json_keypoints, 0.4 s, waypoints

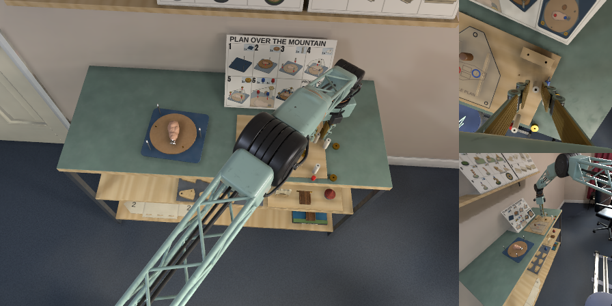R 907 -609 884, 0 0 -100, 26 -97 0, 34. Base. Camera 219 -289 2021, 46 2 -89, 6 -100 1
{"arm": {"points": [907.0, -609.5, 1004.4, 899.5, -583.0, 884.5, 913.5, -635.4, 884.3]}, "base": [0.0, 0.0, 0.000]}

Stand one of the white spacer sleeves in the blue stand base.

{"arm": {"points": [906.7, -608.9, 1002.3, 899.4, -582.5, 882.3, 913.4, -634.9, 882.2]}, "base": [0.0, 0.2, 0.000]}
